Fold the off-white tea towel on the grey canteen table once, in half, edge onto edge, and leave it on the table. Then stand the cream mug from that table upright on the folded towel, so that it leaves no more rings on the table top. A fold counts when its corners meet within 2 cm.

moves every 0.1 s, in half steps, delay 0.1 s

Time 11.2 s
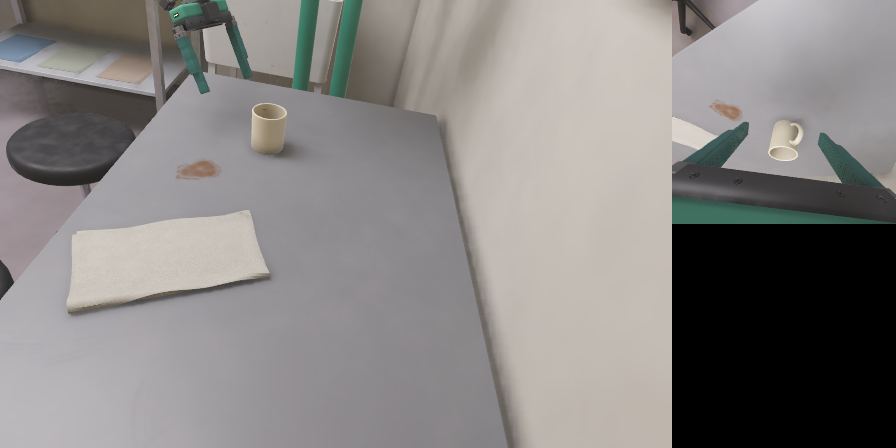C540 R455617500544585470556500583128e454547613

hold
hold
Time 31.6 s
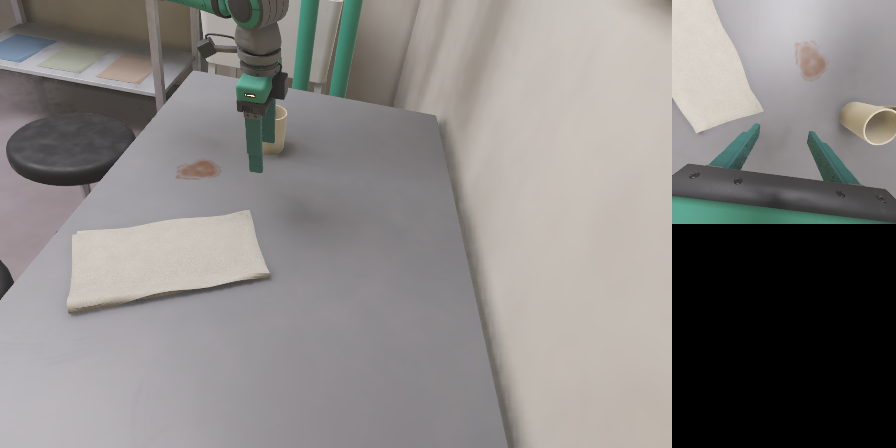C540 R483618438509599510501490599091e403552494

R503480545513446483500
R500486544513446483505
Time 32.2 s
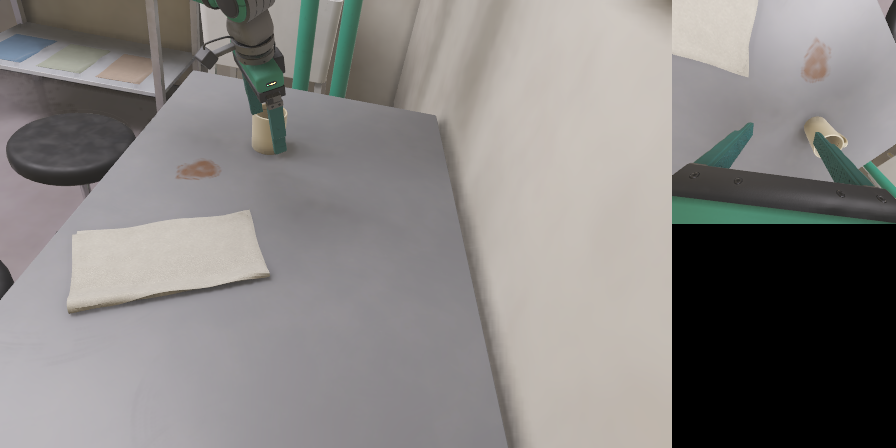C540 R484614452514594531442483580111e402549495

R500504544513446483500e495456475
R499504542512446486505e498460469
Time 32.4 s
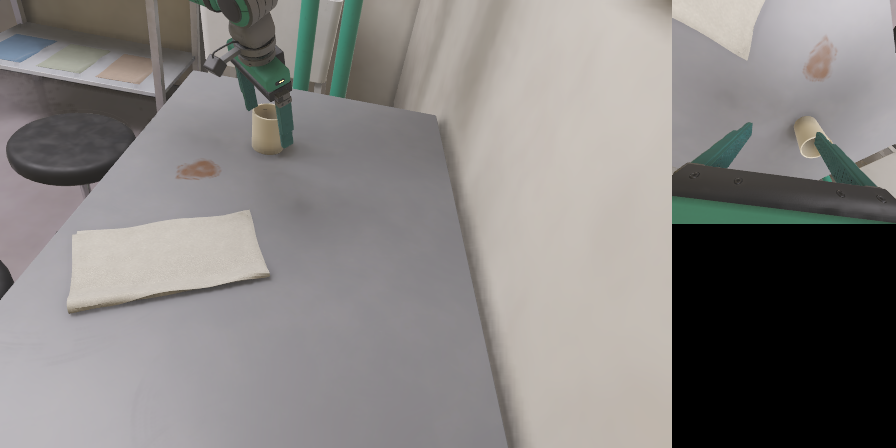C540 R484614457513592538426484565115e401545493

R497506541512446486500e504486475
R498506543513446483504e506496478
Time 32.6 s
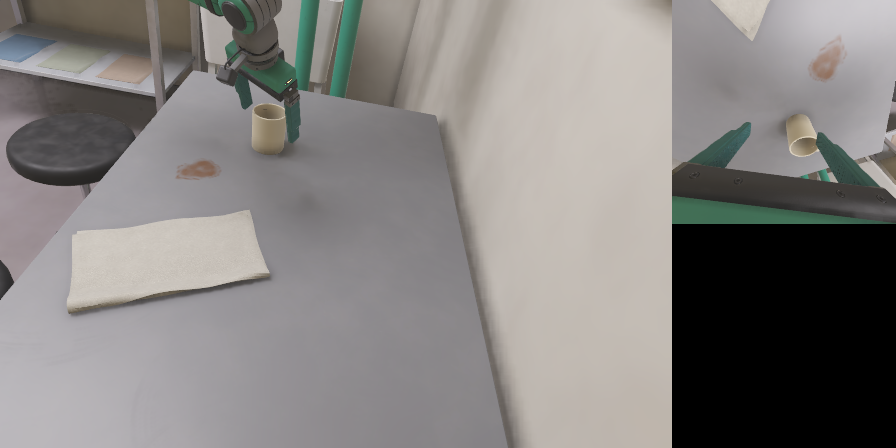C540 R484615462510589544414485548120e402544490

R496506544513446483500e503468466
R496506544511446484504e504466463
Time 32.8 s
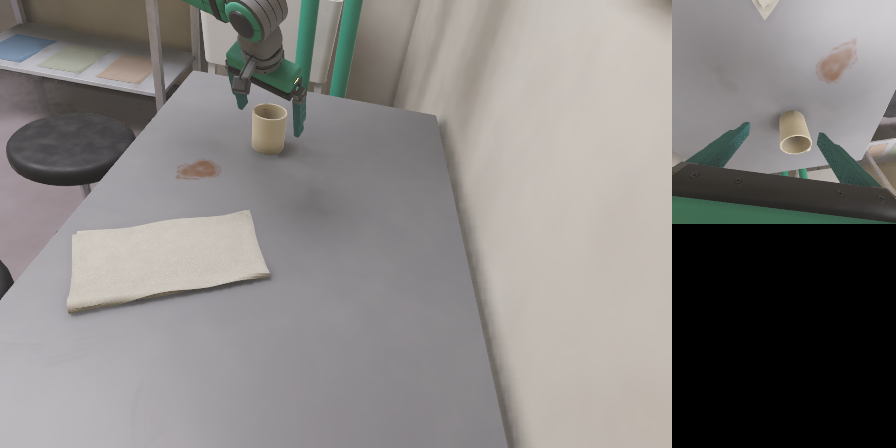C540 R484616466506586550405490529124e402541486

R495506543511448484500
R496504537511452487500e510488466
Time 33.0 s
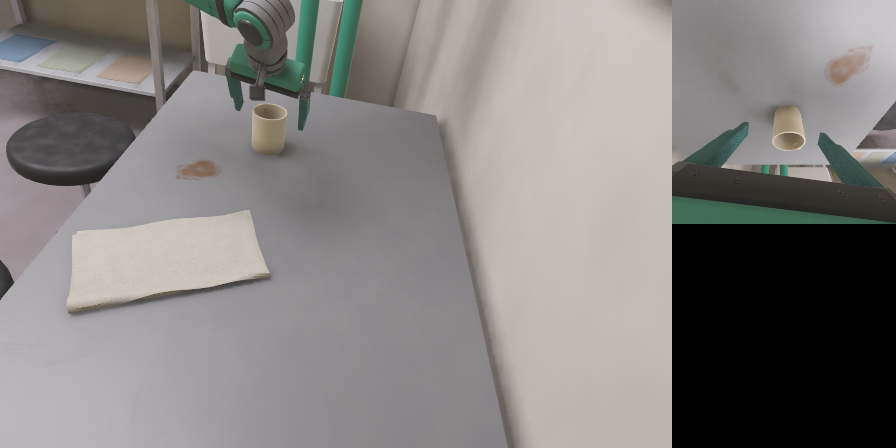C540 R483616471500584554401495509128e403539483

R498502524507470491500e507472465
R501500509502488496500e505470476
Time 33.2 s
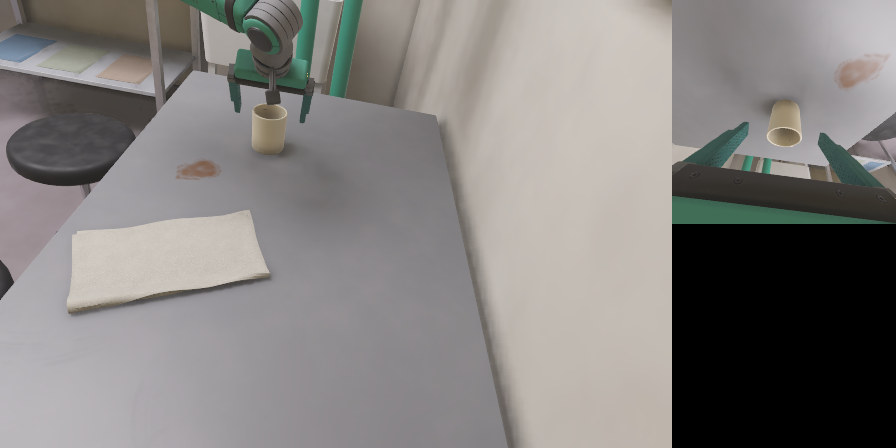C540 R483617475495582557400499492128e404536479

Re501484490
R499500498500500500500
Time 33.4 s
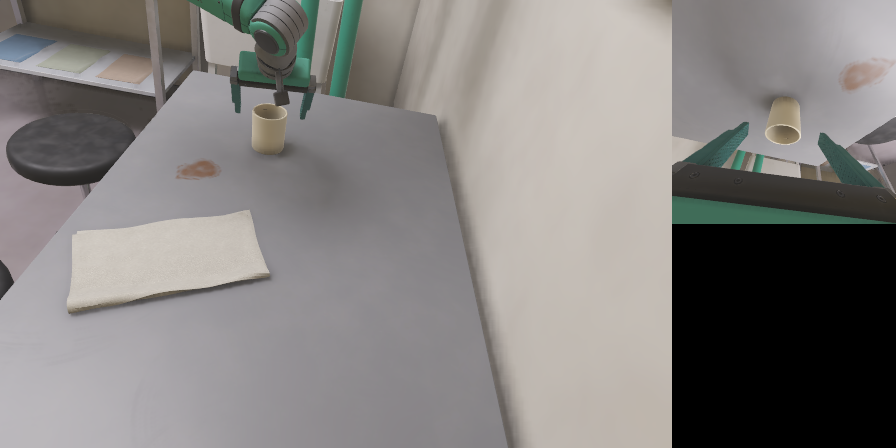C540 R483617475494582557401500490128e404534478

hold
R500500500
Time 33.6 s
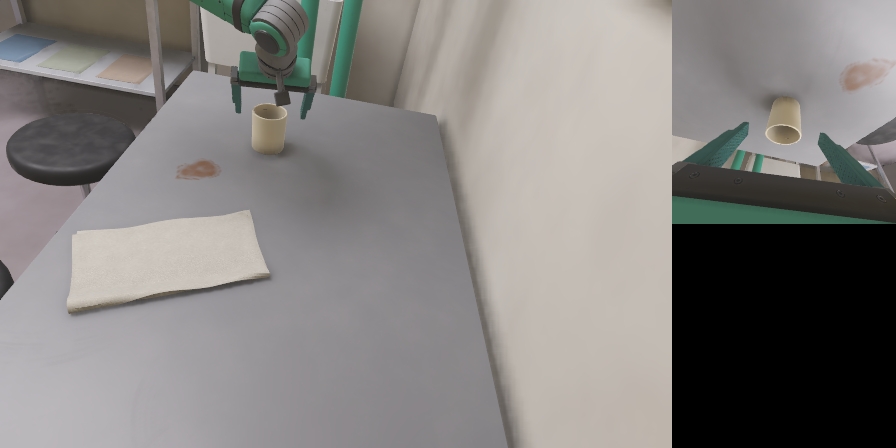C540 R482617475494582557401500490128e404534478

R500506504
R498534524
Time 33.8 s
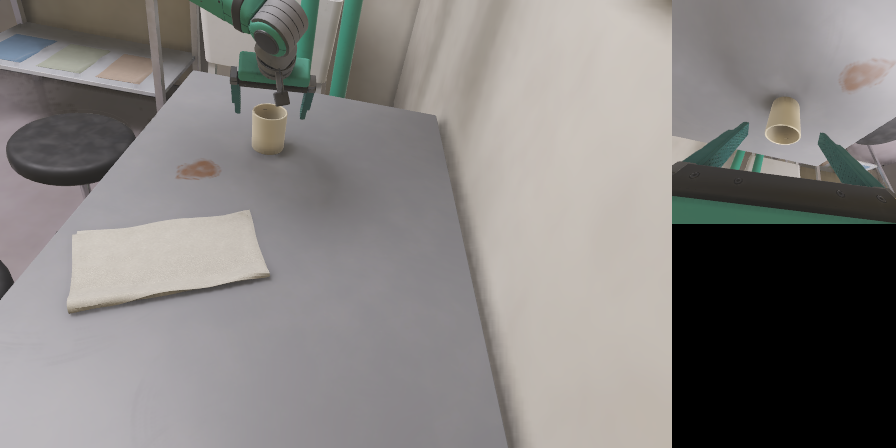C540 R483617475494582557401500490128e404535479

R494566545
R494580557
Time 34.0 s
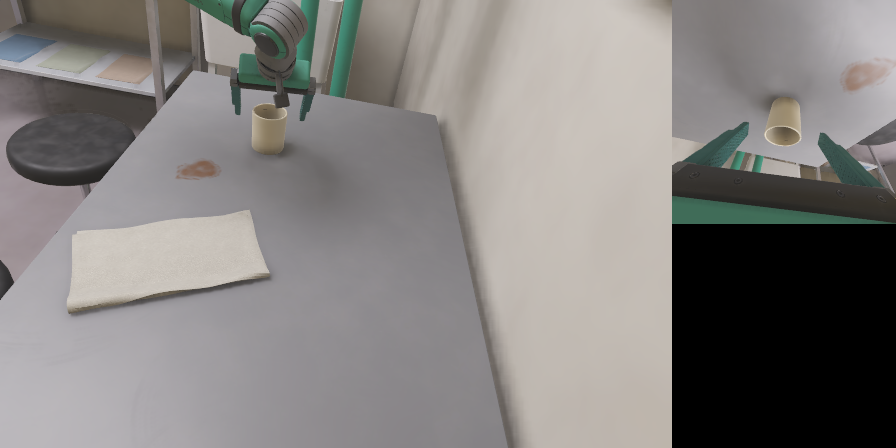C540 R482622479494582557401500490128e403539482

R494578557
R497558541
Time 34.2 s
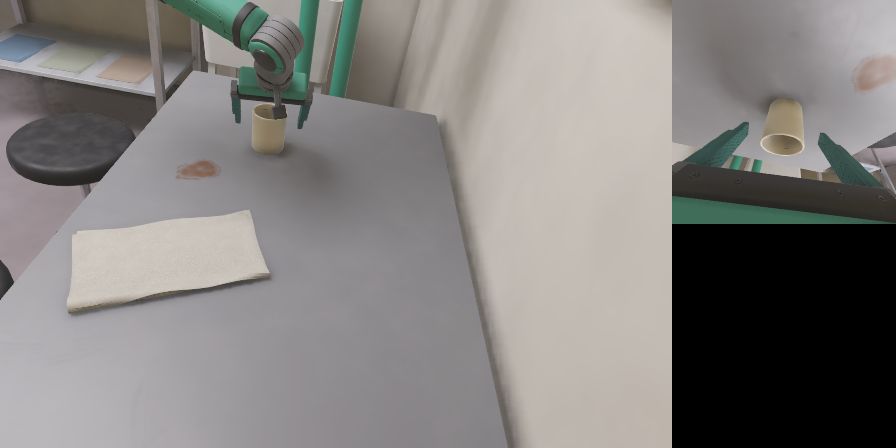C540 R481631485494582557401500490128e403544486

R498534524
R499514510
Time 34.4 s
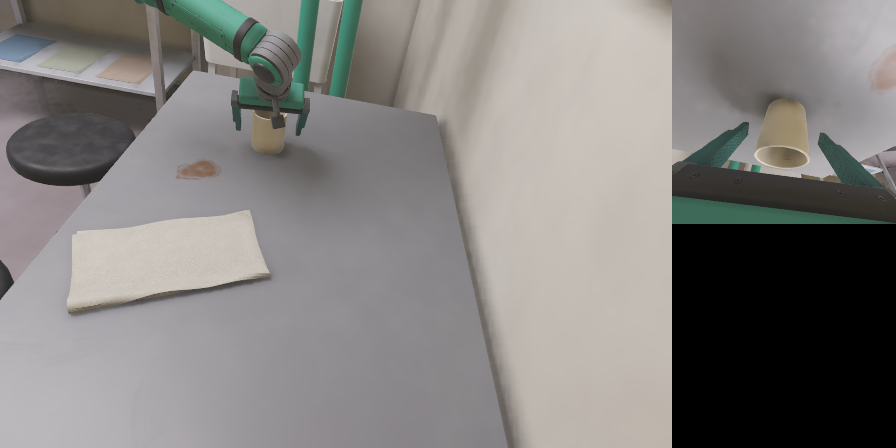C540 R481637489494582557401500490128e403546488

hold
hold
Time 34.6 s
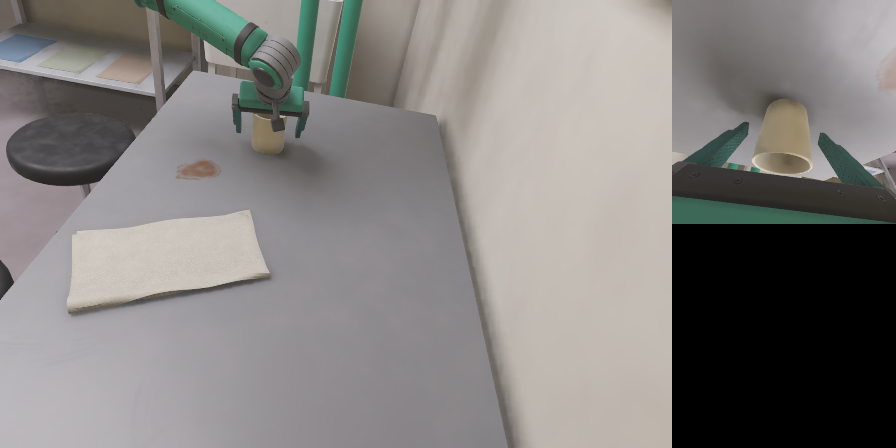C540 R481638490494582557401500490128e403547489

R500500500500500500460
R500500500500500500460
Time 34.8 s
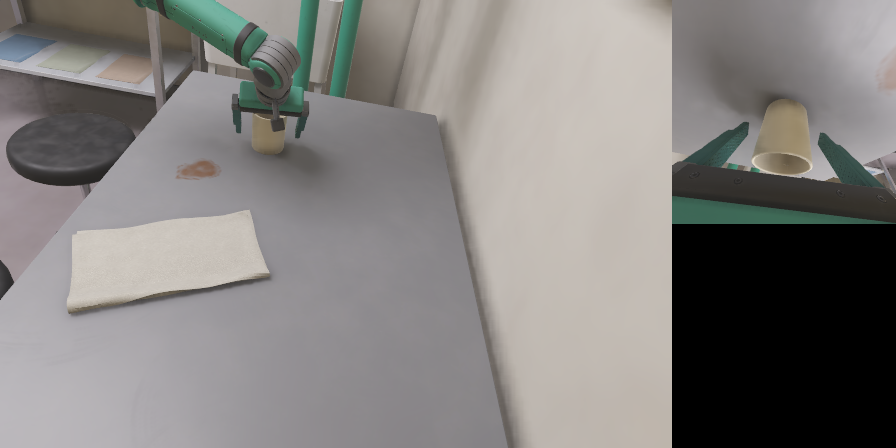C540 R481638490494582557401500490128e403547489

R500500500500500500460
R500500500500500500460
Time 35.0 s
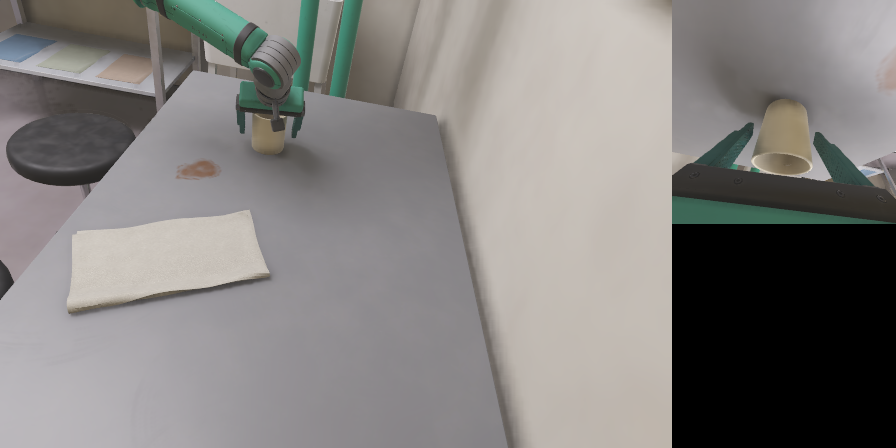C540 R481638490494582557401500490086e403547489

R500500500500500500460
R500500500500500500490
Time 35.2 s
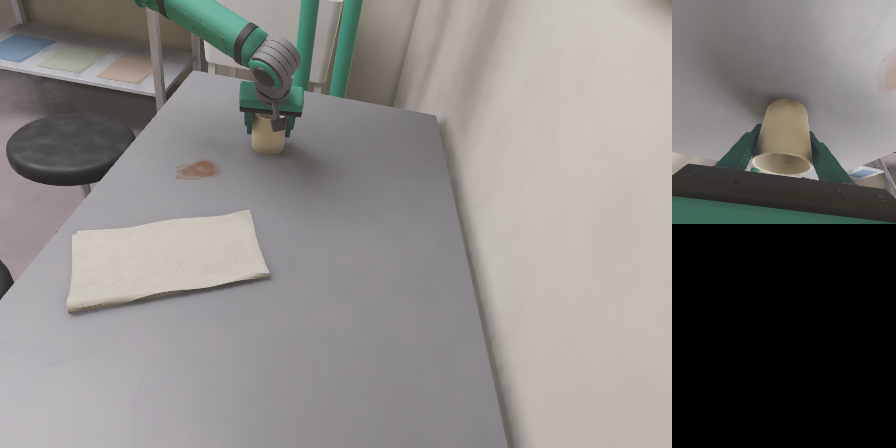C540 R481638490494582557401500490078e403547489

R498496497500500500490
R496474486500502500490
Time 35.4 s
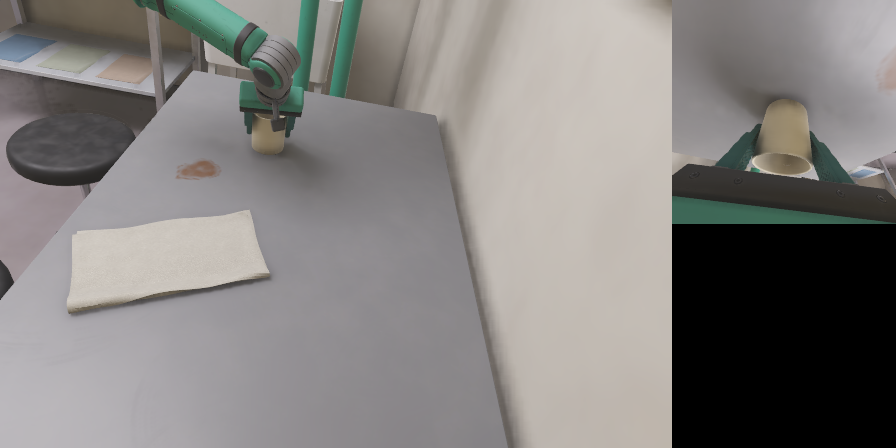C540 R481638490494582557401500490078e403547489

R492450470500508500500
R486452445500516500500
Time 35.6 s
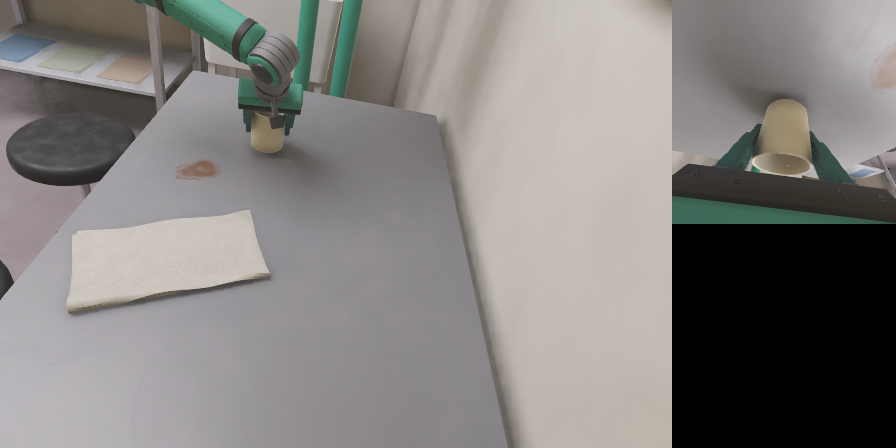C540 R480632487496582557400500492079e402543489

R480470423500524500500
R476488405502530499500
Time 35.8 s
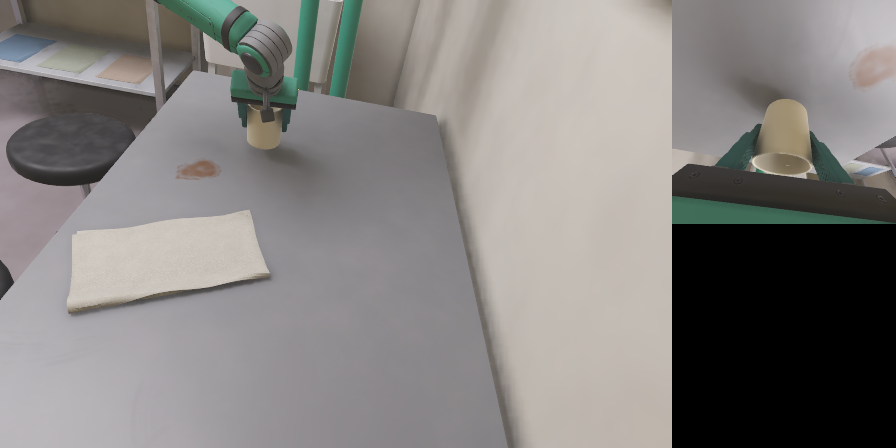C540 R478629479501582557400500501079e401540489

R473496395500532500500
R473500391500532500500e505496481
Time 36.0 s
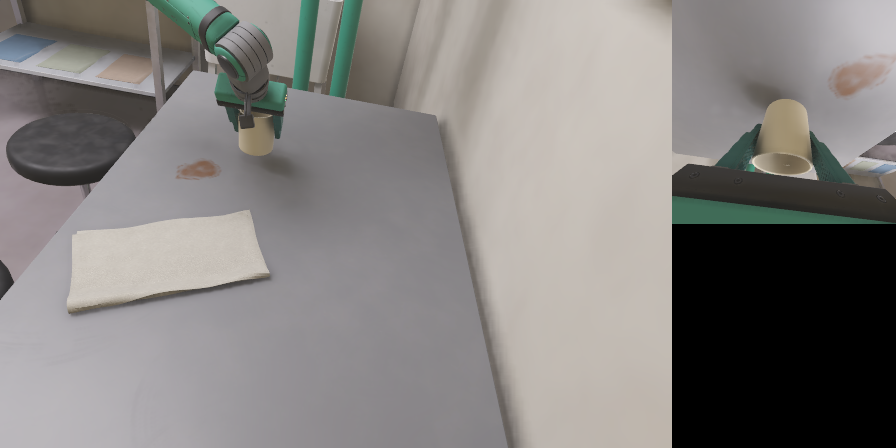C540 R475629468508582557401501513079e401540488

R473500391498534501500e506498475
R472500389498534501500e510502473
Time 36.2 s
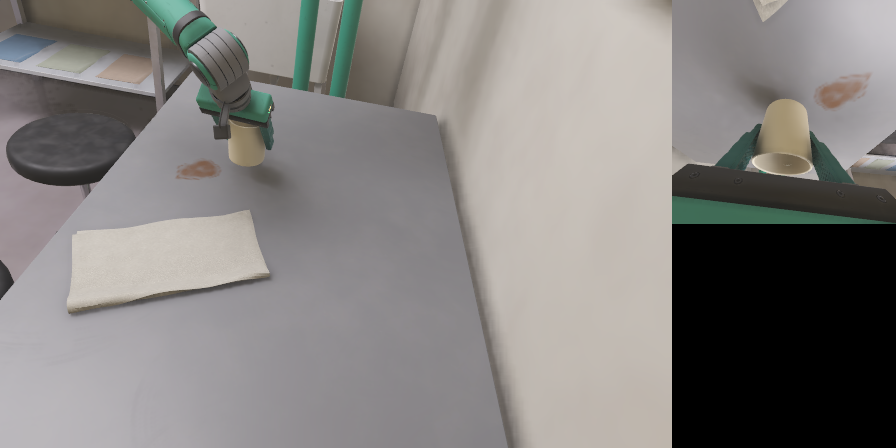C540 R472629456515581556403500525079e402540486

R472500389498534501500e512506470
R472500389498534501500e515506466
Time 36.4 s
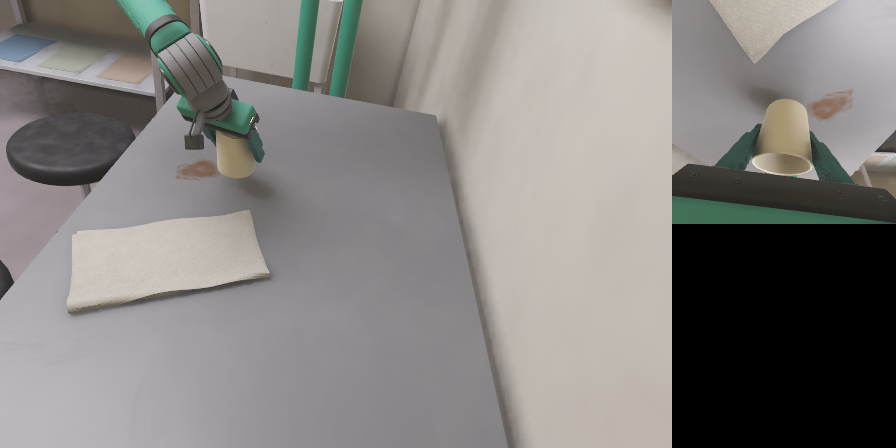C540 R469629444522581554407500537079e403540483

R471500387498534501500e515506463
R471500387498534501500e519508458
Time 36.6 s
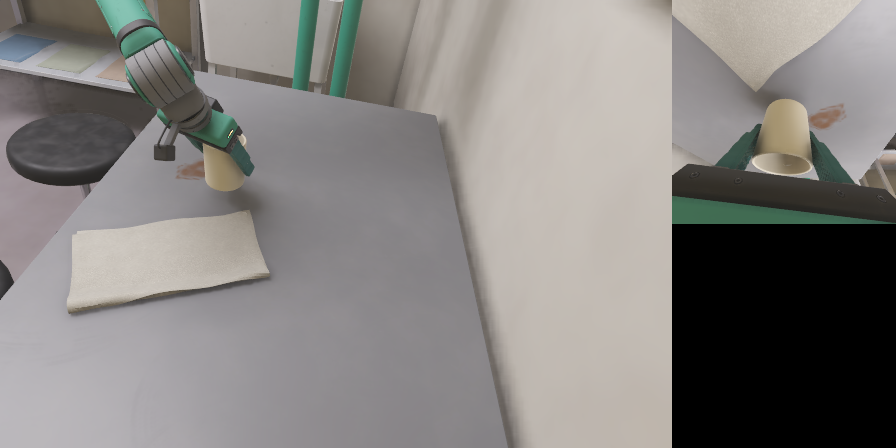C540 R466629432529581550413500549079e405541479

R471500387498534501500e522508455
R471502387499534503500e525508452
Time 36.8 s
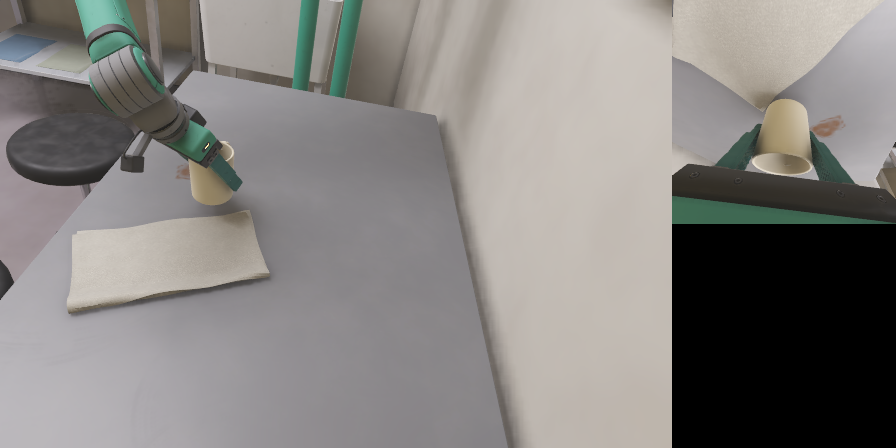C540 R463629420535581547420500559079e407542474

R471502387499534503500e529508450
R473504391498534501500e529508450
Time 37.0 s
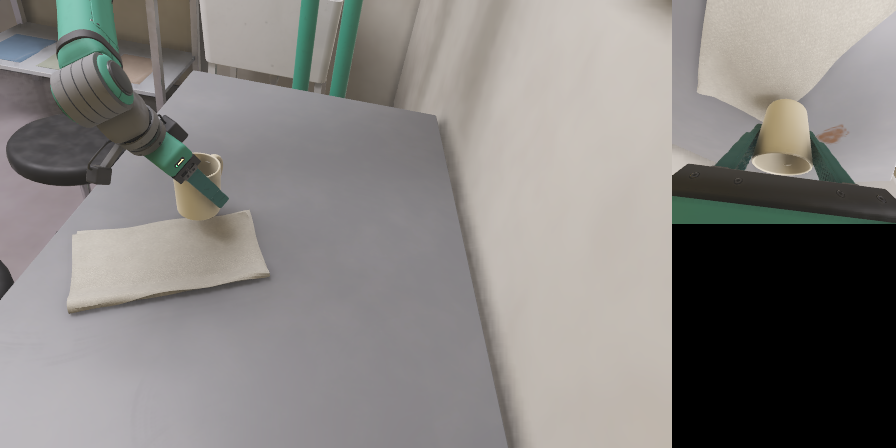C540 R460629408540581542428500569079e410543468

R475510399498534501500e531508454
R482526422498524501500
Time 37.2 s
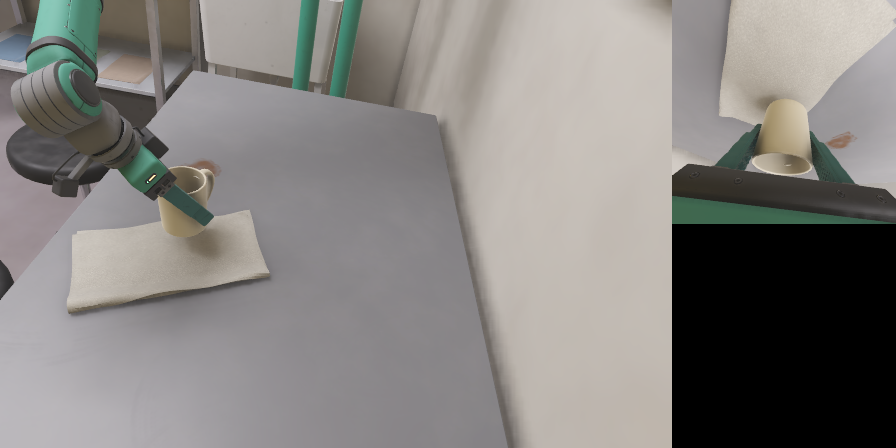C540 R457629397545581536437500578079e414544463

R487540450499512503500
R493540476
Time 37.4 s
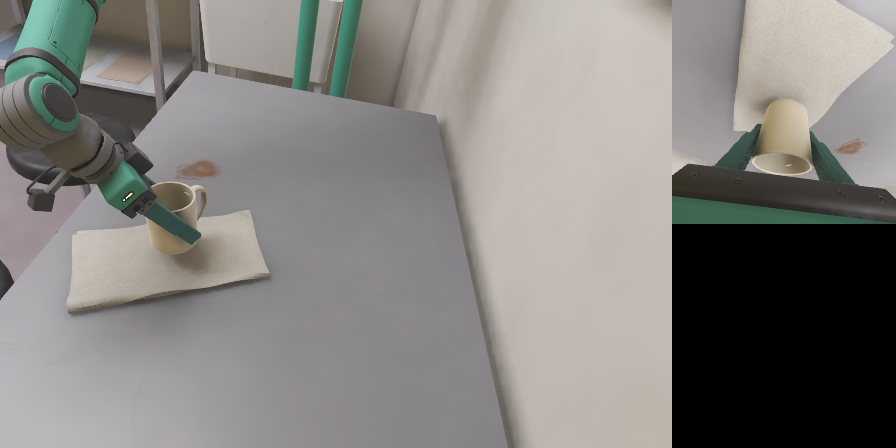C540 R456634391547581534441500581079e417547459

R498530492
R500516500
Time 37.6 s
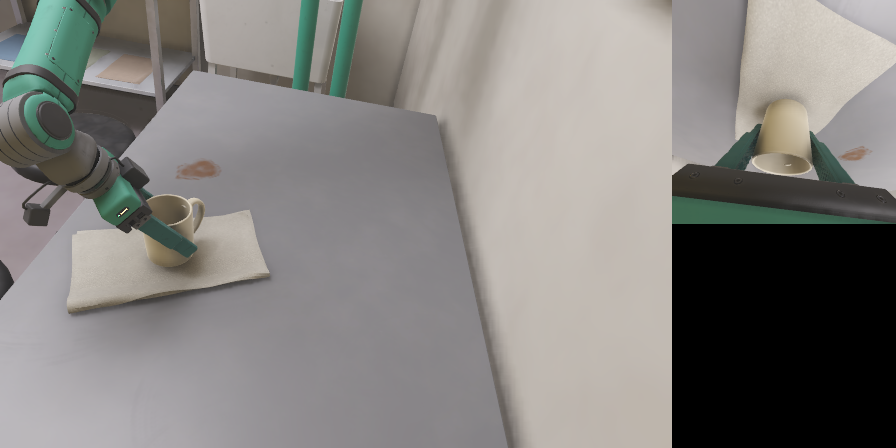C540 R455637390547582534441500581079e419549458

hold
hold
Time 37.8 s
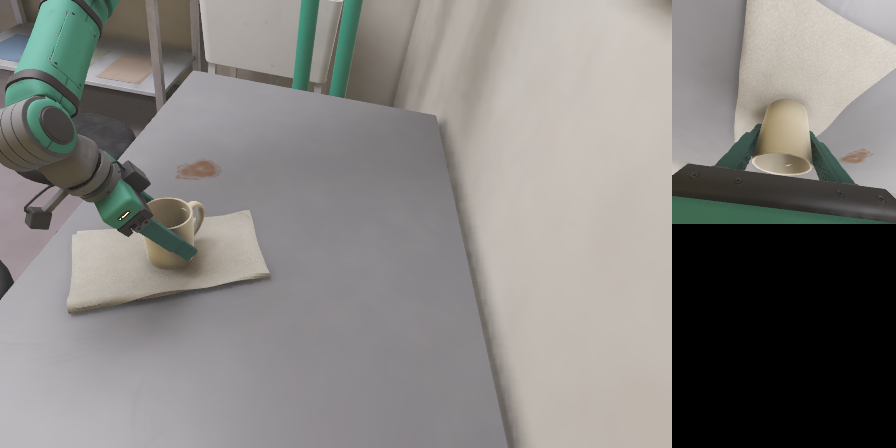C540 R455637390547582534441500581079e419549458

R500504500500500500526
hold
hold
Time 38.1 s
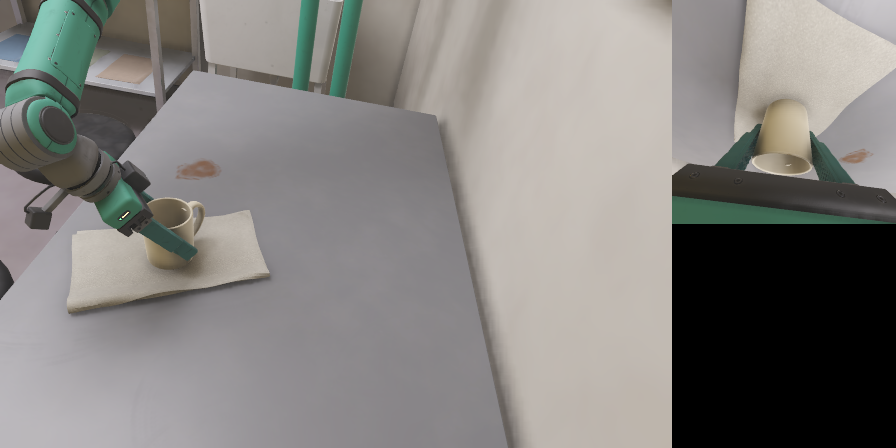C540 R455637390547582534441500581096e419549458

hold
R489482493500500500508
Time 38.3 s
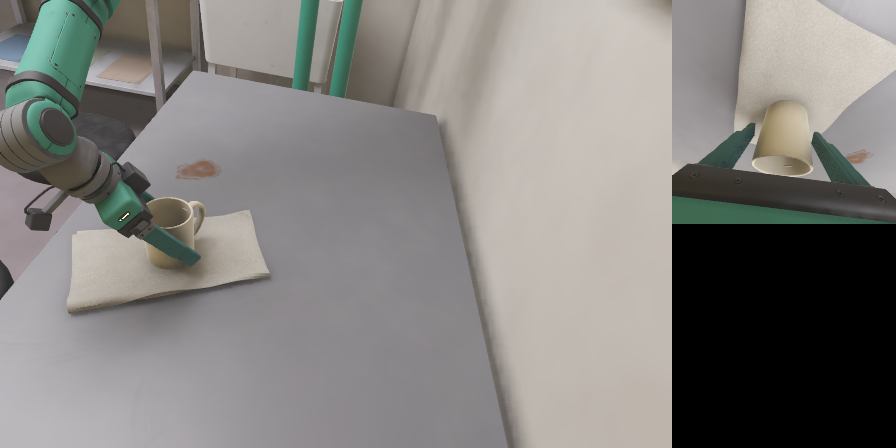C540 R455638390547582534441500581105e419549458

R469448479
R456420468500500500508e501450478
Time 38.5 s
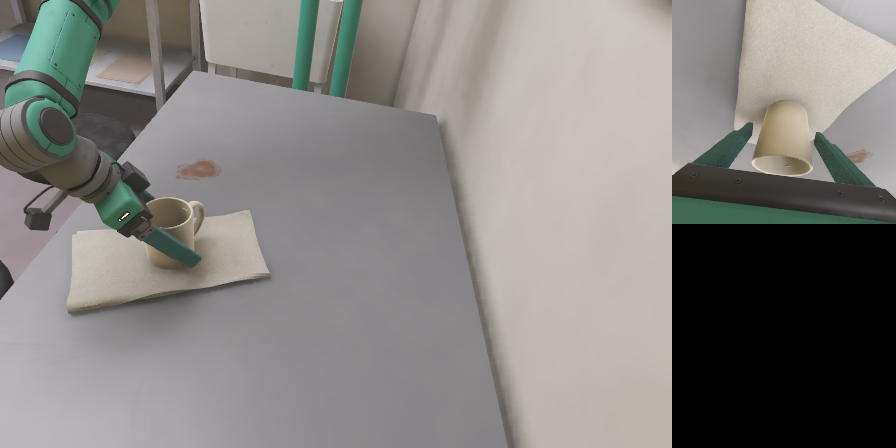C540 R454635389547582534441500581113e419547457

R452414466e504446472
R452414466500500500508e510450471
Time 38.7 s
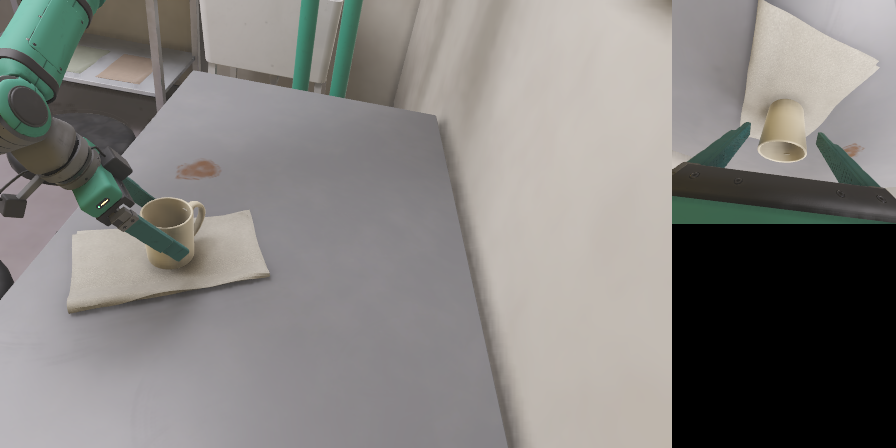C540 R449626385547582533441500581121e420541454

R452418466e516456468
R465436472
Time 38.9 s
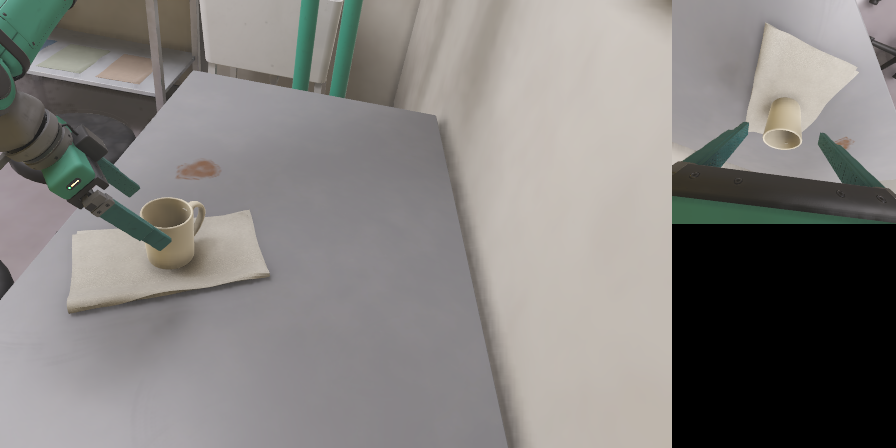C540 R443617381547582533442500581128e421536450

R483468487
R496490498
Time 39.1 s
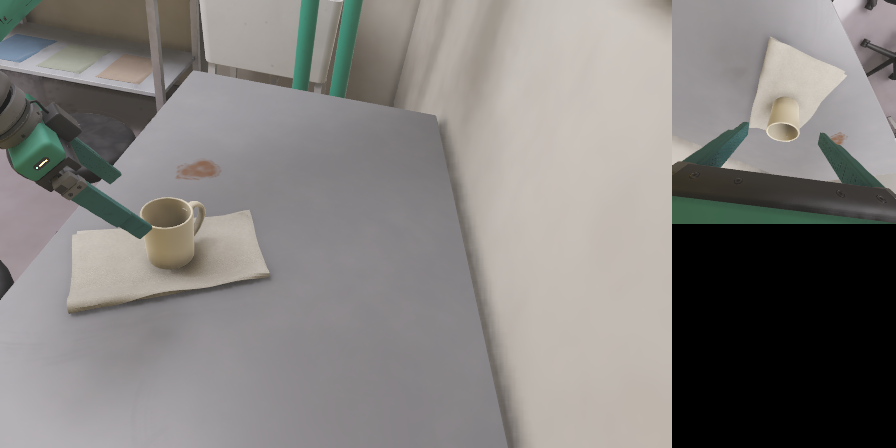C540 R440611379547582533442500581128e422534449

hold
hold
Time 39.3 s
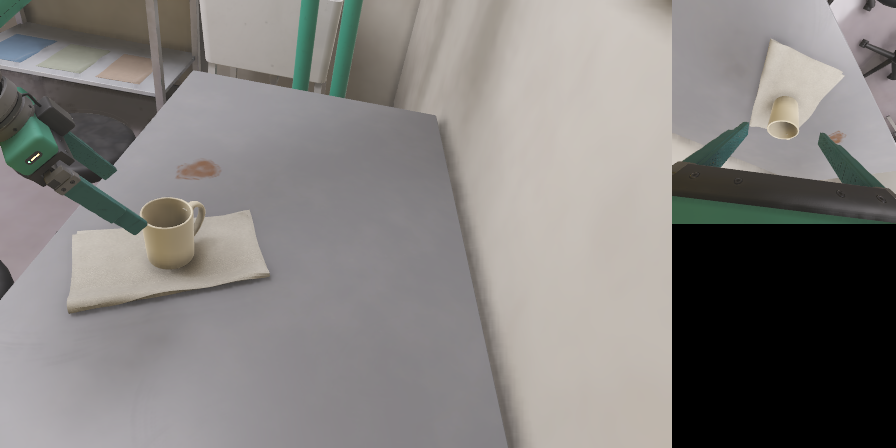C540 R440610379547582533442500581128e422534449

hold
hold
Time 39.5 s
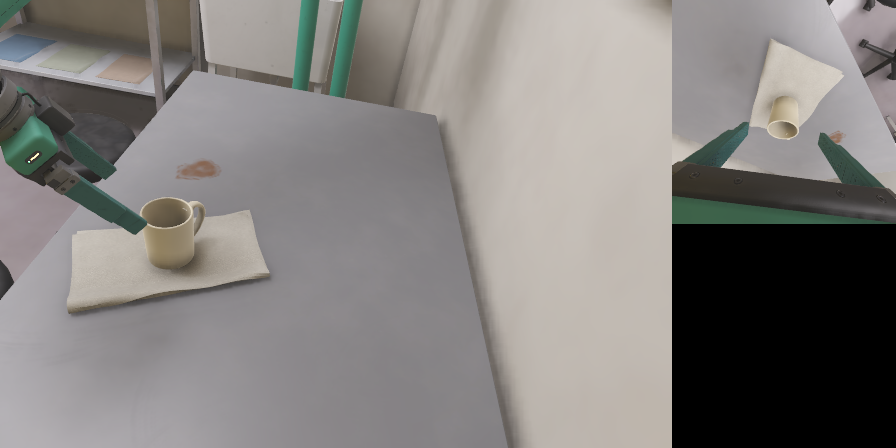C540 R440610379547582533442500581128e422534449

hold
hold
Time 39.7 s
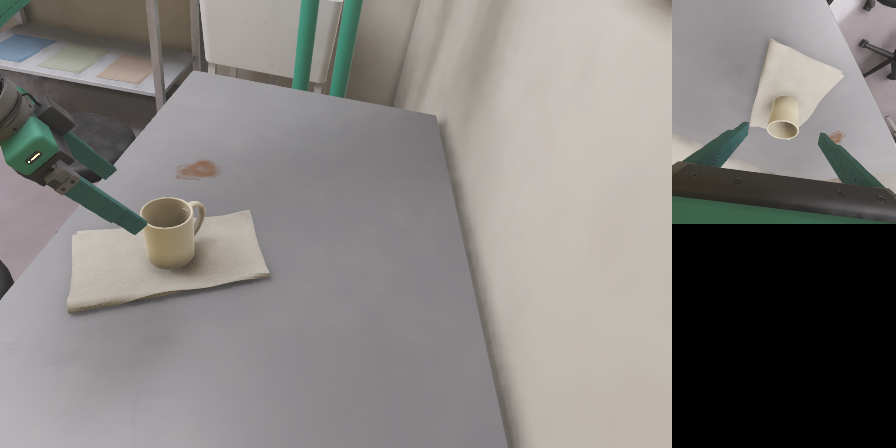C540 R440610379547582534442500581128e422534449

hold
hold
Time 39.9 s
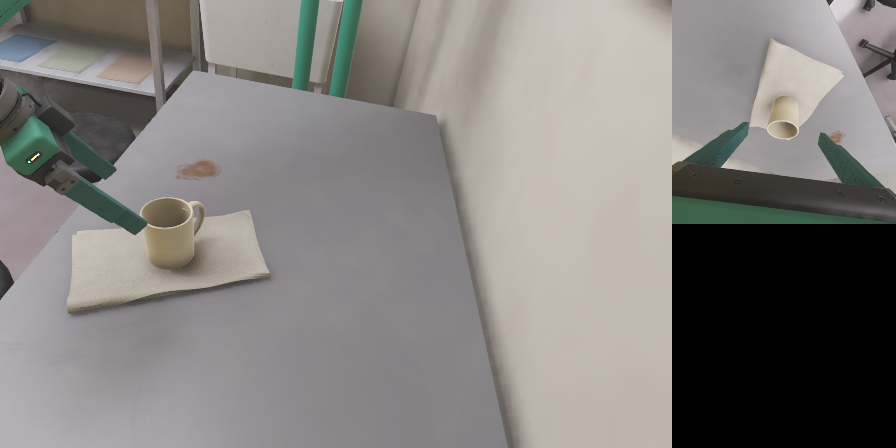C540 R440610379547582534442500581128e422534449

hold
hold
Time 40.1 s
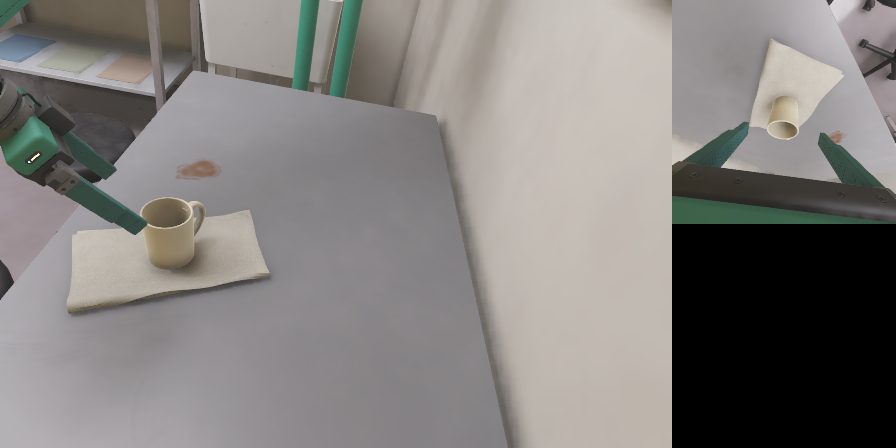C540 R440610379547582534442500581128e422534449

done
